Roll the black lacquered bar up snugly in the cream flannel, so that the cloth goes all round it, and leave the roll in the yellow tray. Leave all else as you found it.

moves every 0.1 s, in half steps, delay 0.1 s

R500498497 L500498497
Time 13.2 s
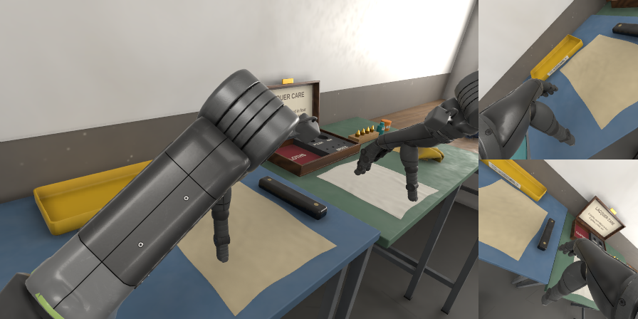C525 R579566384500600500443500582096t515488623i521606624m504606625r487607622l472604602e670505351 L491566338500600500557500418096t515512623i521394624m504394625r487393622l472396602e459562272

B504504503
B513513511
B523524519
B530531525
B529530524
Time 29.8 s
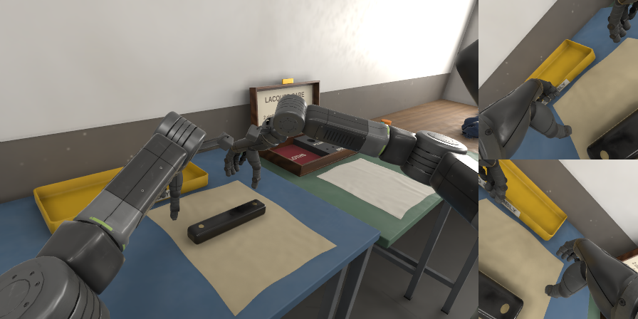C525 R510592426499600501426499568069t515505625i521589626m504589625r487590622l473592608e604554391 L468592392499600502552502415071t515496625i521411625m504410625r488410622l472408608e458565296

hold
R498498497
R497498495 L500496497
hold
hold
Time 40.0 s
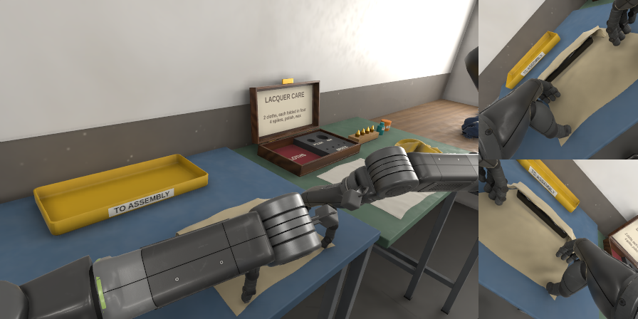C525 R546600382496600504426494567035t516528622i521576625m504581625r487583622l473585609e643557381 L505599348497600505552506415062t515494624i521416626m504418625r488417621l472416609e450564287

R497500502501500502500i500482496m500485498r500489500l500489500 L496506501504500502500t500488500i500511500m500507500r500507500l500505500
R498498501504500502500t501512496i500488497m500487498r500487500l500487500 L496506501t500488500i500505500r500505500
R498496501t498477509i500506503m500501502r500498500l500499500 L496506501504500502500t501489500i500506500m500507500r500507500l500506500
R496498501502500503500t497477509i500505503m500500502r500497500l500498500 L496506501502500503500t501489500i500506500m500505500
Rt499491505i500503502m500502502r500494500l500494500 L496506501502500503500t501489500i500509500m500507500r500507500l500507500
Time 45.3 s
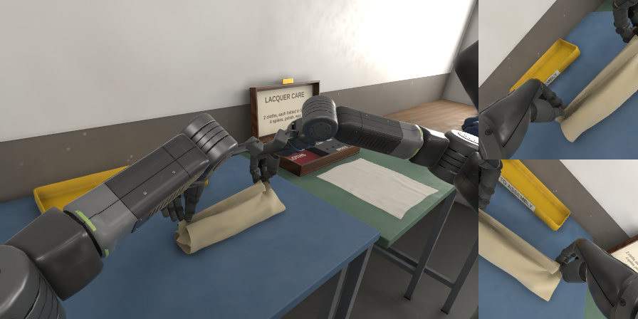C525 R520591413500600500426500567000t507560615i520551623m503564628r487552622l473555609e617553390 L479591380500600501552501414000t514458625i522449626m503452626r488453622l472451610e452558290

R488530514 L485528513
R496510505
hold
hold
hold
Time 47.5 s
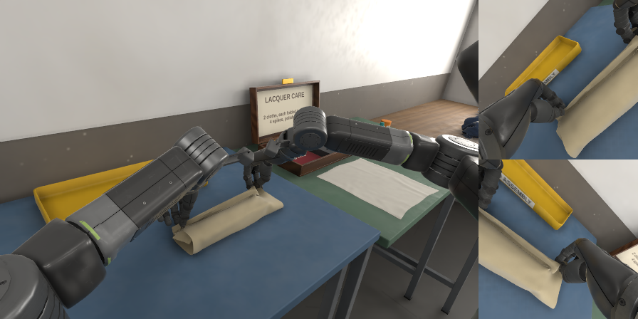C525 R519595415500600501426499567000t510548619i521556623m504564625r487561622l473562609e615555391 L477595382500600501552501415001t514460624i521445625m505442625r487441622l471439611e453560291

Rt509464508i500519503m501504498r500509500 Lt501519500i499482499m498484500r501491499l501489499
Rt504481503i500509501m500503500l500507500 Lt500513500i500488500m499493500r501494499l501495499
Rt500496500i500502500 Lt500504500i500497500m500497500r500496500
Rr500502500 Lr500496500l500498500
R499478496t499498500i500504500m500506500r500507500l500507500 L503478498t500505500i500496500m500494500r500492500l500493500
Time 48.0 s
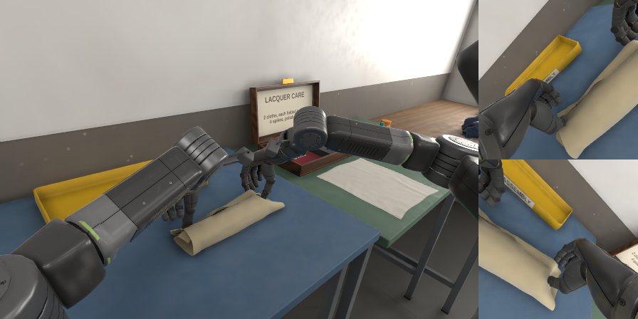C525 R519595415499600501426499567029t516524624i521569625m504568625r487568622l473570609e615555391 L477595382499600501552501415028t515475624i521432626m504432625r488433621l472431610e453560291

R500454493t499500500i500501500m500502500r500502500l500502500 L506454498t500501500i500499500m500499500r500498500l500498500
R496446481499502508500t499495500i500506500m500506500r500506500l500506500 L515448494509496499500t500506500i500494500m500494500r500494500l500494500
R495462465497506520500t500499500i500501500m500502500r500501500l500501500 L525464487518492495500t500501500i500499500m500499500r500499500l500499500
R493480451497510527500t500494500i500506500m500506500r500506500l500506500 L534482486526490492500t500507500i500493500m500493500r500493500l500493500
R491492445496510530500t500499500i500501500m500502500r500501500l500503500 L540492484530490491500t500501500i500498500m500497500r500498500l500498500
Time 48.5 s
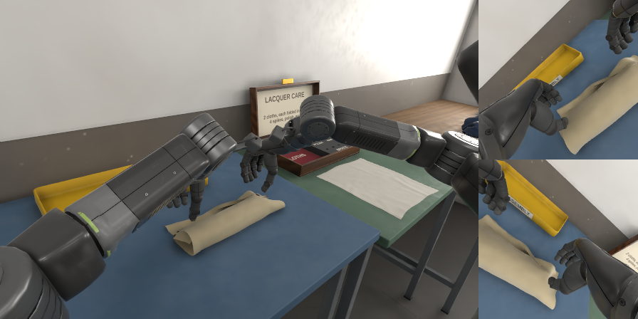C525 R518586410489599500429492570038t515520624i521574625m504574625r487574622l473576610e618554390 L482587381502599512556508417038t515480624i521427625m504426625r488426621l472424610e452559289

R491496443496510532500t500494500i500505500m500505500r500505500l500506500 L545496483532488490500t500506500i500494500m500494500r500494500l500494500
R491498443496510532500t500490500i500509500m500509500r500509500l500509500 L543498482532488490500t500510500i500491500m500491500r500491500l501491500
R495498455497506524500t500485500i500515500m500514500r500515500l500512499 L531496485521492492500t500515500i500486500m500486500r500485500l501487499e494516492
R496498476498502511500t500483500i500517500m500517500r500517500l500513497 Lt500517500i500484500m500484500r500484500l500486497
Rm500512500l500509497 L502498496502500499500
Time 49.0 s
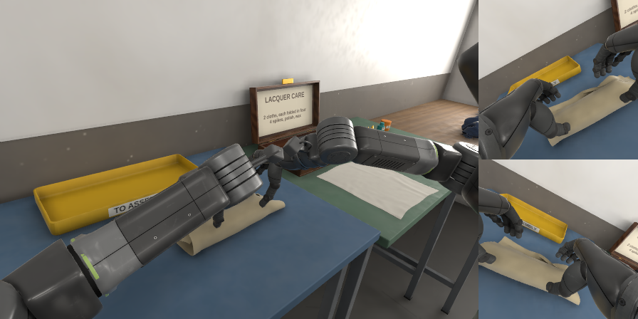C525 R515586399467595499437479575069t515505625i521589626m504589625r487590622l473591608e624559389 L491586378507594532563521425070t515495624i521411626m504411625r488410622l473409608e450564287

Lr500494500l500495498
hold
R500506497500498500500 L502506496500498500500
R500530500500492500500 L504530492500492500500
R498554501500488500500t500503500i500497500m500497500r500497500l500498501e509516496 L506554491500488500500t500497500i500503500m500503500r500503500l500502501
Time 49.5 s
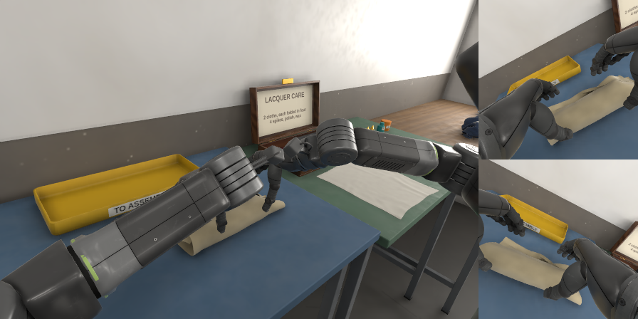C525 R515588399467595498435480574082t515498625i521595625m504595625r487596622l473596606e624560389 L491588378506594532564521426082t515502624i521405626m504405625r488404622l472404607e450565287

R498558501t500505501m500498500 L504560492500490500500t500493501i500502500m500501500
R499542498t500499500i500500499m500499500r500500499l500499500 L502544496t500498500i500499500r500501500l500501500
R499522496t500503500i500498500m500499500r500497500l500497501 L499522496i500501500m500501500r500501500l500501500
Rt501513500i500494501m500496500r500495500l500496502 Lt500501500
Rt501522500i500488501m500494500 Lt500502500
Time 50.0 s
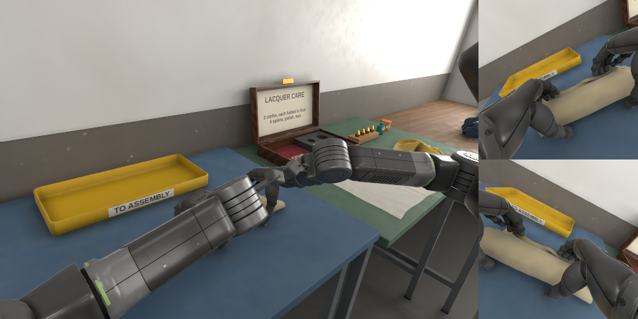C525 R515597399467594496433480571074t515503625i521591625m504592625r487591622l473590609e625563388 L491597377505594533567521429075t516497624i521407626m504407625r488407622l473409609e451570287

Rt501526498i500486500m500492499r500495500l499499500 L499504498t499496500i500502500m500503500r500504500l499504501
Rt502535491i499479497m500487498r500494500l499495500 Lt499491500i500507500m500509500r500509500l499509500
Rt503538485i499475494m500480497r500489500l500490500 Lt499488500i500511500m500512500r500512500l499510500
Rt504534486i499474494m500481498r500486500l500487500 Lt499488500i500511500m500512500r500512500
Ri500473494l500489500 Lt499489500i500511500m500512500r500512500l500508499
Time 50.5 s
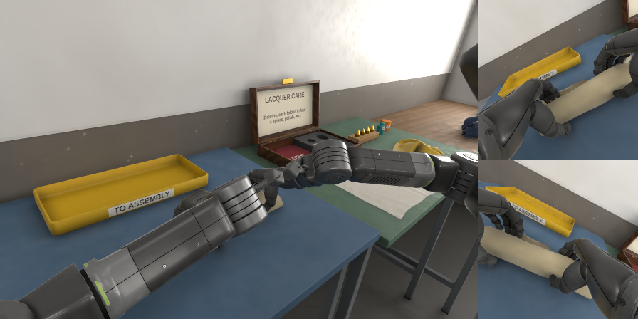C525 R514598399468595496433480571040t516524624i520579625m503580624r487580622l473581609e625563388 L491597377505594532567520429055t516488624i521418626m504418625r488419622l472421609e451570287

Rt503536485i500473494m501484497r500490500l500491500 Lt499490500i500512500m500511500r500510500l500505500
Rt503539484i500474494m501484497r501493499l500493500 Lt499492500i500505500m500505500r500505500l500505500
Rt503538485l500497500 Lt500497500i500506500m500505500r500504500
R500490497t502536487i500478495m501487497r501494498l500497500 L500490497i500504499m500502499r500506500l500504500
R500468497t501533489i500480496m500488497r500495499 L500468497t501481496i500513498m500507498r500507500l500505500
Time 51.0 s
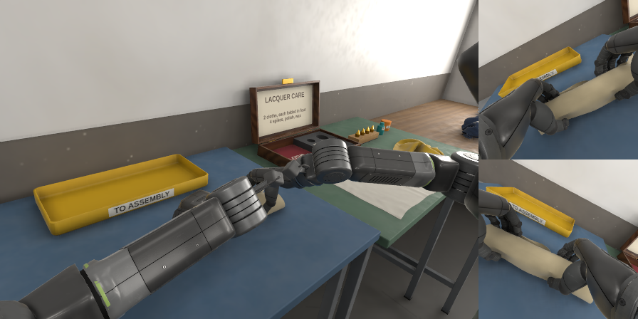C525 R515598399468595496432480571039t517520625i521574625m504574625r488574622l473575609e625563388 L491597378505595532567521429042t515483625i521426626m504426626r488427622l472427609e451570287

R500444497t501526493i500485497m500491498r500497499l500498500 L502444499t503466490i499519495m500511497r500506500
R500428497t500518497i499490499m500493499r500498500 L500428497t502470492i499516496m500508498e499458508
R502434496t499514497i500492499m500494499r500499500l500499500 L499436496t502470492m500509498r500506498l500502500
R502458496t499514498m500495499 L498458497l500503500
R502484499 Lt502471492
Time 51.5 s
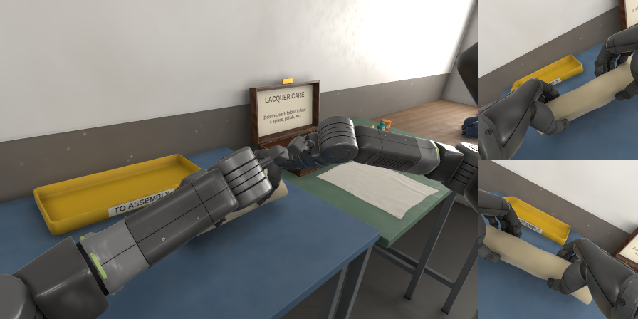C525 R515584399467594496433480571040t516518625i521573626m504573625r488574622l473574609e625558389 L492585377505594532567521429040t515483625i521428625m503429625r487429622l472431609e451563289

Rt500518497i499491498m500494499r500498500 Lt502474494i500513497m501508498r501504499
Rt501522495i499489497m501493498 Lt502477495i500512498m501507498
Ri499489498 Lt501479496i500510498m501506499r501503499
Rt501522495r500497499 L499496496t501481497r500503499
Rt501524495i500488498l500499500 Lt501482497i500509499m500505499
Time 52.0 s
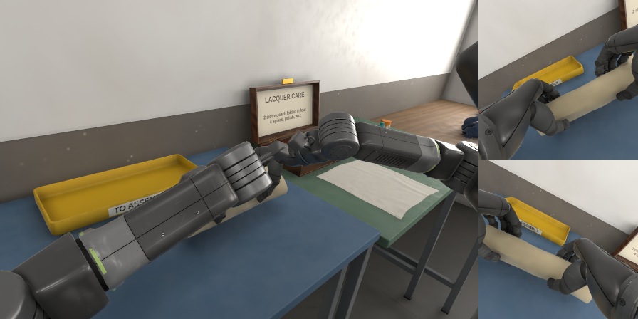C525 R515584399468595496433480571040t516518625i521573626m504573625r488573622l473574609e625558389 L491584378505594532567521429040t515484625i521428625m504429626r488429622l472432609e451563289

Rm500492498 Lt500483497i500508499r500502499
Lt500483497l500501500
Rt501523495 Lt500485498l500502500
Rt500522495i499489498 Lt500486498i499507499r500501500
Rm500493499r500498500 Lm500504499
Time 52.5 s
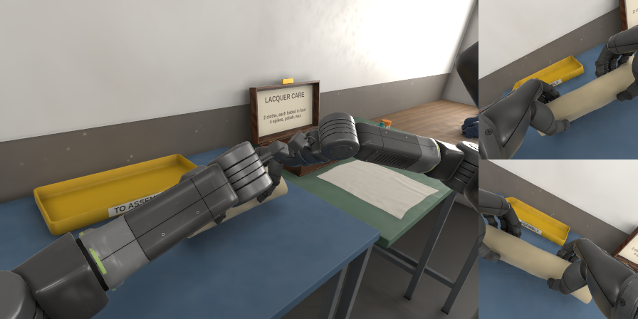C525 R515584399468594496433480571040t516518625i521573626m504573625r488573621l473574609e625558389 L491584378505594533567521429040t515484625i521429626m504429626r488429621l472434609e451563289

Rt500521496 Lt500486498
Lt500487498
Ri500490498 Li500506499
Rt500520496m500494498
Rt500519496i500491498
Rt500518496
Lt500486498i500507498
Rt500519496
Rt501523495i500489498m500493498r500497499
Rt501524495i499488498l500499500 Lt500484498i500508499m500505499
Lt500482497i499509498
Lr500502499
Lt500483497i499508498
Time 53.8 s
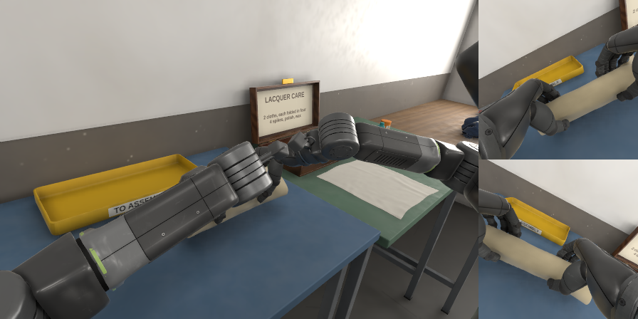C525 R515584399467594496433480571040t516518625i521572626m503573625r487572622l473573609e625558389 L491584378505594532567521429040t515484625i521428626m504429626r488429622l472434609e451563289

Rt501523495i500489497 Lt501484497
Rt501522495 Lr500501500
Ri500490498r500498500
Rt501523495 Lt500483497
Rt501524495i500489498 Lt501482497i500509498
Rr500497499 Lm500506498
hold
Rt501523495
hold
Rr500498500
Lt501481497
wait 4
Lt501482497
Rt500522496
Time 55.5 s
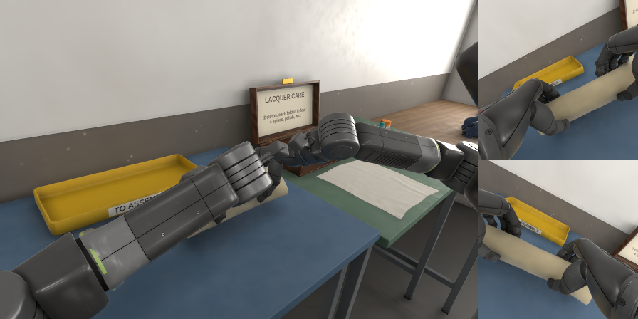C525 R515584399468594496433480571040t516518625i521572626m503573625r487573622l473573609e625558389 L491584378505594532567521429040t515483625i521428626m504429626r488429622l472434609e451563289

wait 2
Ri500490498
Rt500521496m501494499
Rt500520496i500491498
Rt500519496
hold
Rt500518496
hold
Rt500519496
Rt500522496i499490498r500497499
Rt501523495i499489498m500493498
hold
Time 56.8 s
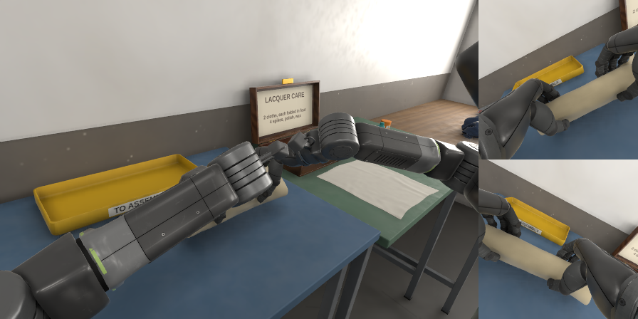C525 R515584399468594496433480571040t516517625i521572626m504572626r487572622l473573609e625558389 L491584378505594532567521429040t516483625i521428626m504429626r488429622l472434609e451563289

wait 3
Rt500522496i500490498
hold
hold
Rt500521496m500494499r501498500
Rt500520496i500491498
Rt500519496
hold
Rt500518496i499492498m500495498
hold
Rt500520496i499491498m500494498
Rt501523495i500489498r500497499
Rt501526494i500487497m500492498l500499500
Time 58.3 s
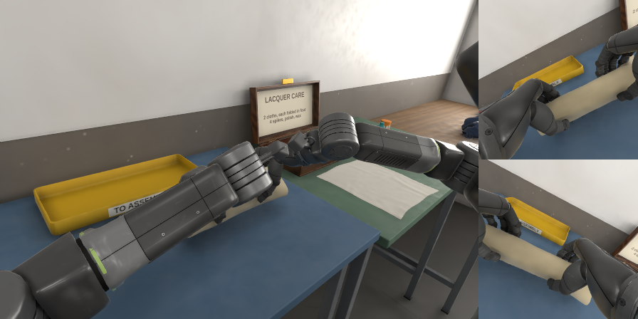C525 R515584399468595496433480571040t516518625i521572625m504572625r488572622l473573609e625558389 L491584378505594532567521429040t516483625i521428626m504429626r488429622l472434609e451563289

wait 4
Ri499488497
hold
Rm501493498
hold
hold
hold
R460494506 L459494507
R419490513502502499500e417494517 L419490518500502500500
R393488519502504499500e392490517 L391488523r500502500
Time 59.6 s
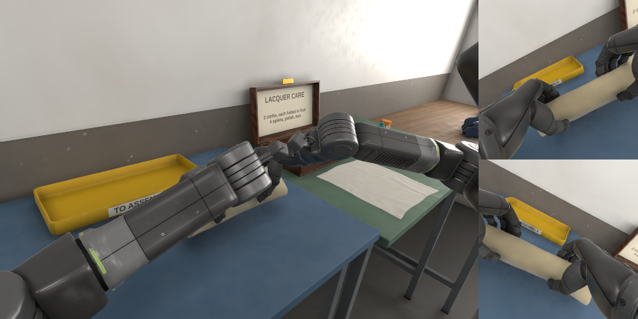C525 R511584400467594496433480571040t515518625i521572625m504572625r488572622l473573609e617558390 L487584379505595532567521429040t516483625i521429626m504429626r488429622l472434609e449563286

R392488520e394492509 L388488522502504499500
R395488520501504502500t501527494e394494502 L394486523
R396488522501504502500m500492498l500499500e392494496 L397486524502504499500
R397490524501504502500e393494490 L398488525r500503499
R398490525e397494482 L400490529501502502500
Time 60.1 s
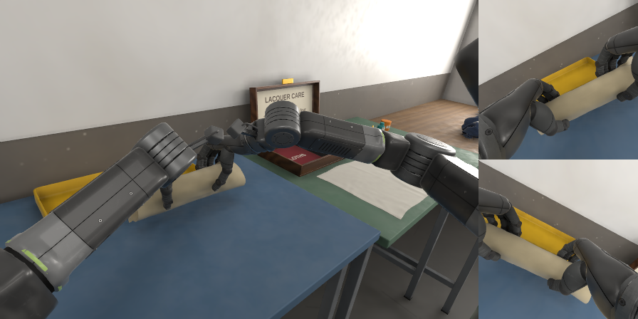C525 R484582406468595497434481573040t515518625i520572625m504572625r488572622l473573609e591556391 L460582386507594532565520427040t516483625i521428626m504429626r487429622l472434609e445562279

R407498531505504504500t502526494e409498478 L409496535505502504500
R420508539509504509500t502525494i500488498m500493498e421508478 L422506542507502507500r500502500
R433522547511502509500e436518479 L436524552510500508500
R443528555511500509500t501524495e442522477 L447530557511500509500t500481497
R454532552507500507500i500489498e444522476 L459538553
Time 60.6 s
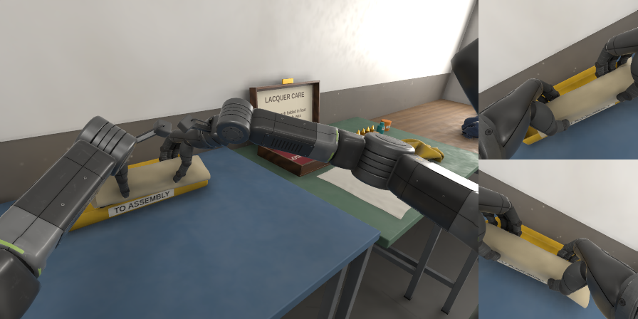C525 R463585417465594502436474573040t515518625i520572626m504572626r488572622l473573609e572557386 L439585396503593536563526427040t515483625i521429626m504429626r487429622l472434609e448563284

R461530545t501523495r500498500e444516473 L465534547r500503499
R464530540 L469532539
R469526536t501522496i500490498m501494499 L472528537t501482497
R475522530 L477526531
R480520524t501521496 L483524524
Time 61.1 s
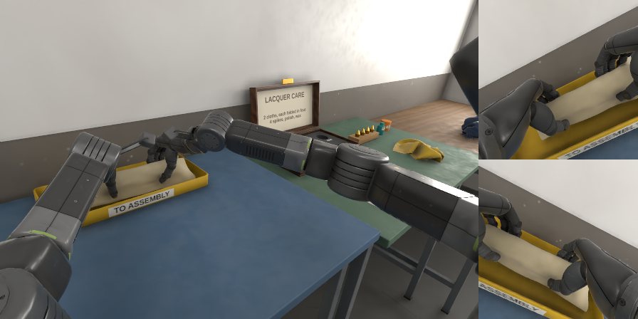C525 R453593428463593504437472572040t515517625i520572626m504572626r487572622l473573609e559560378 L429593408502592538562529427040t515484625i521428625m503429626r487429622l472434609e456564294

R489512512i500491498 L492516513
Rt501520496
Rt501519496l500499500 Lt500481497
R500500497 Li500510498r501502500
Rt502521496r500497499
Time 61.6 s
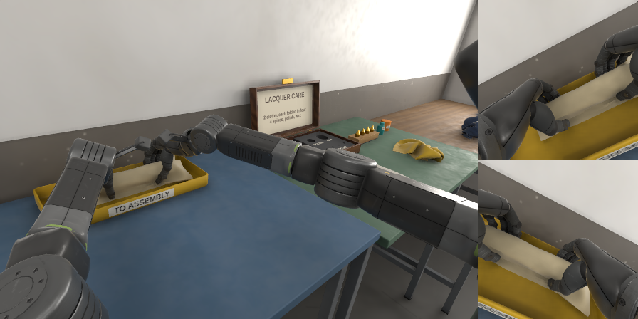C525 R451596431463593504437471572040t515517625i521572625m504572626r487572622l473573609e555561375 L427596410502592539562529427040t516483625i521428625m504429626r487430622l472434609e458565297

Rt502522496i500490498m500494498
Rt502524495i500489498m500493498
Rt502525495
Rt502523495i500490498m500494498 Li500509499r500502499l500499500
Rt501514498i500496499m500499499r500502500l500504501 Lt500489498i500503499m500500499r500497500l500493501
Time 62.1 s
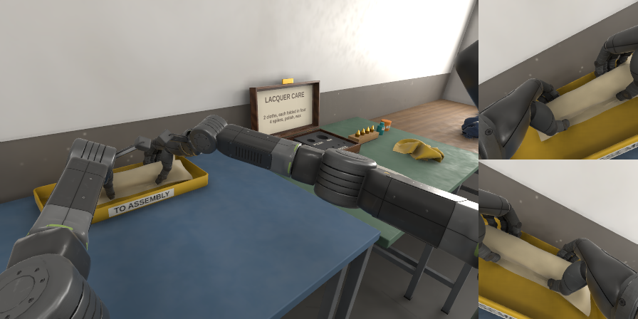C525 R451596431462593504437471572040t515517625i521572626m504572626r487572622l473573609e555561375 L427596410502592539562529427040t516483625i521428625m504429626r488429622l472434609e458565297

Rt501500500i500506500m500507500r500509500l500510500 Lt500501500i500493500m500492500r500490500l500487501
Rt500492500i500511500m500511500r500512500l500513500 Lt499507500i500488500m500488500r500487500l500484500
Rt500490500i500511500m500511500r500510500 Lt499509500i500488500m501488500r500489500l501488499
Lt499510500i500493500m501493500l501491499
Ri500503500m500502500 L503502498t499511500
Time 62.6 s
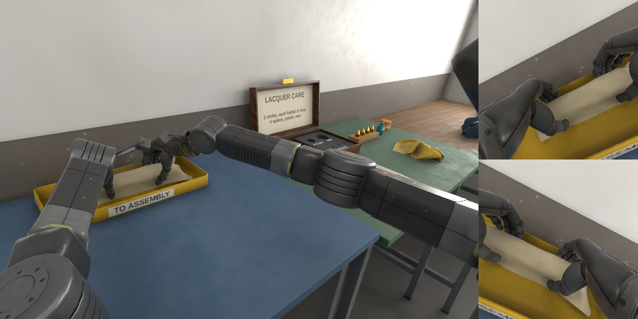C525 R451596431462593504437471572056t515512625i521583626m504584626r487584622l472587609e555561375 L427596411502592539562529427053t515484625i521416626m504417626r488416622l472417610e459565297

Lt499511499
Rt500497500 Lt499512499
Ri500499500
R503488498 L504494495t499511500
R507460495 L504464492
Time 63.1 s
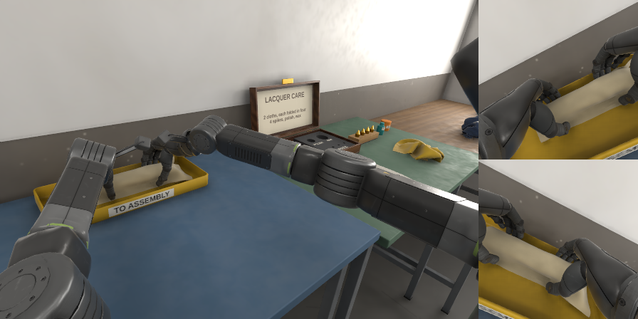C525 R451596431462593504437471572060t515509625i521585626m504585626r487585622l473587609e555561375 L427596411502592539562529428059t515489624i521415626m504415626r488415622l473413609e459564297

R511432488t500497500i500502500m500502500r500502500l500502500 L508434487t499511500i500498500m500498500r500498500l500498500
R523418474499500498500t500499500 L518416477499500498500t501500500
R534422459494500495500t500496500i500505500m500505500r500505500l500504499 L532422463494500495500t501500500i500494500m500494500r500494500l500497499e476464476
R549434444489500491500t500496500i500505500m500505500r500505500l500504499e550462529 L550432445489500491500t501498501l500496499e469466466
R556444431486500488500 L559442434486500488500t500501501i500495500m500494500r500494500l500495498e468472461
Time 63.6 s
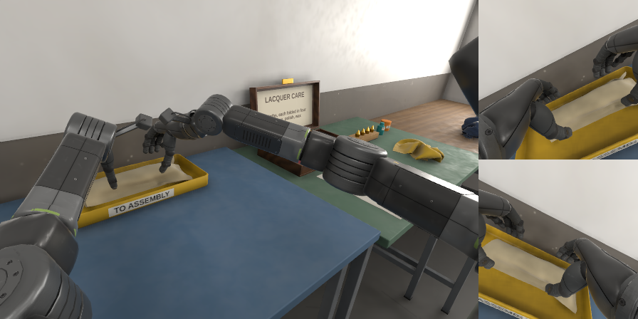C525 R456580425464593502437474573067t515506625i521588626m504588626r487588622l472590609e564553381 L431580405504593536563526427072t515498624i521411626m504412626r488411622l473411609e453557291

R565448422486500488500t500494500i500506500m500506500r500506500l500505498 L566446427486500488500t500503500i500495500m500495500r500494500l499493497e471476462
R568448420484500487500r500504500 L566448424484500487500m500496500l499494498e476476463
R569448424484498487500t500492500i500508500m500508500r500508500l499508497 L568446423484500487500t500506500i500493500m500493500r500493500l499493497e481472469
R559454434486498488500 L562452432486502488500t500505500l499493497e486474476
R534472461491498491500 L539470458491502491500t500504500
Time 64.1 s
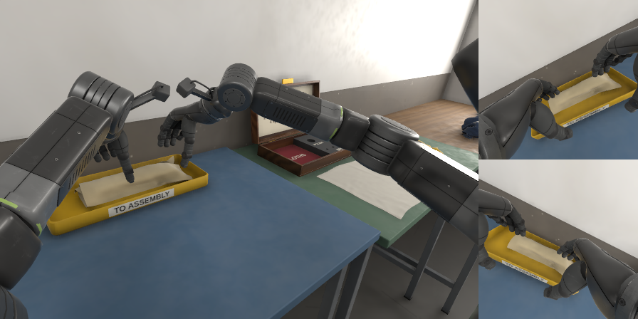C525 R472567407474596491435489575085t515497625i521597626m504597626r487597622l472597606e577545387 L447567387513596525565511425086t515503625i521403626m504403626r488402622l472405607e446551282

R511490485
R500500497l500502499 L500500497l500498499
hold
hold
hold
